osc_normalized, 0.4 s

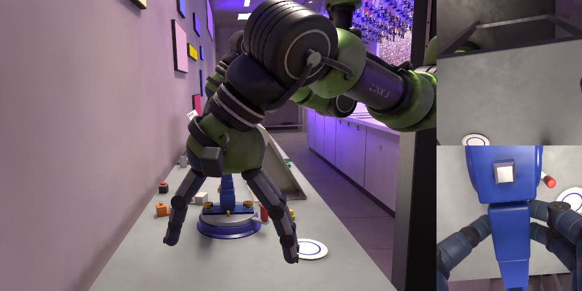R 462 -189 296, -2 4 -100, -96 26 3, 26, tips 0 -21 145, 12 22 146, -12 22 146. L 601 320 233, 0 0 -100, 86 -50 0, 126, tips 0 75 145, 12 -74 147, -12 -74 147. Base. Camera 697 671 415, -24 -95 -18, -97 25 -4

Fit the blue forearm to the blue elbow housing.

[-0.006, 0.002, -0.003, 0.000, 0.000, 0.000, 0.52, 0.000, -0.175, 0.061, 0.000, 0.157, 0.056, 0.000, 0.158, 0.062, 0.000, 0.000, 0.000, 0.000, 0.000, 0.000, -1.00, 0.000, 0.000, 0.000, 0.000, 0.000, 0.000, 0.000, 0.000, 0.000, 0.000, 0.000, 0.000]
